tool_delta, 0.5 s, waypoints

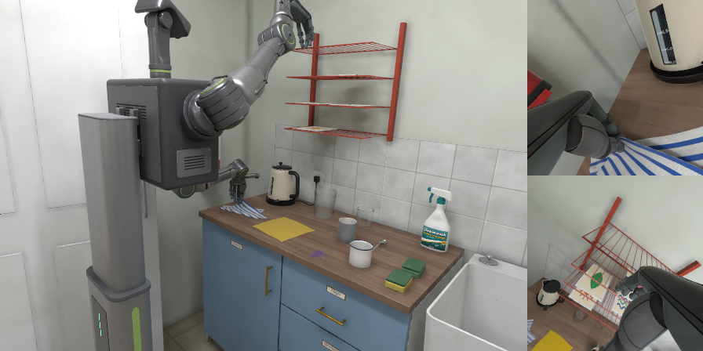R 125 -218 1529, 0 100 0, 71 0 71, 114, tips 18 -13 147, 25 124 148, 5 125 149, -15 125 145, -33 123 122. L -113 592 1800, -4 100 4, 8 4 -100, 0, tips 17 -48 150, 25 -62 150, 5 -59 150, -15 -57 145, -33 -60 130. Camera 1497, 1 24 97, 100 -3 0

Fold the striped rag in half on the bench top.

R500500500 L450495513504497471500t502477492i499509496m501506497l500499500
